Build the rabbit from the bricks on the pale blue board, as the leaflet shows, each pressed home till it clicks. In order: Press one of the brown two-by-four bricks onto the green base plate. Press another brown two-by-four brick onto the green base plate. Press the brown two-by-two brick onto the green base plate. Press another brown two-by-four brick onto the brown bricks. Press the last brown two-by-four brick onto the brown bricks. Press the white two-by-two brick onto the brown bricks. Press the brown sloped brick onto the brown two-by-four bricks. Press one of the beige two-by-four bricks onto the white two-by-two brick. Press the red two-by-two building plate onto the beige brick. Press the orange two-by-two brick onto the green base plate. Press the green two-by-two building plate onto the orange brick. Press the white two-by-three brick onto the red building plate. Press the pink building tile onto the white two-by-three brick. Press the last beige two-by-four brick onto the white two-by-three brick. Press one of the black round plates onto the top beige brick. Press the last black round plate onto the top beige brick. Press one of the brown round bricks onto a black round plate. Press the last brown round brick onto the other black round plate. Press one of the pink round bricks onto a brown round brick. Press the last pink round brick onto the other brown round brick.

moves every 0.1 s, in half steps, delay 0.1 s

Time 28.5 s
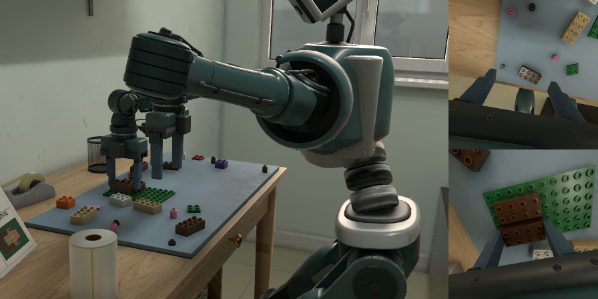C514 R440603568500600499594500465063e501538611 L472576509500600500534500594084e476515434

hold
R502500501
R503502502
R503504502
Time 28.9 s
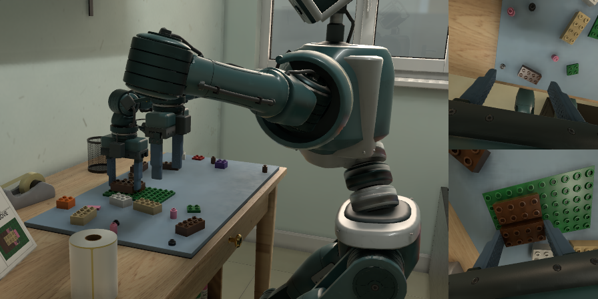C514 R440602568500600499594500465063e501538611 L472576509500600500534500594084e476515434

R503504502
hold
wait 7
R499500502
hold
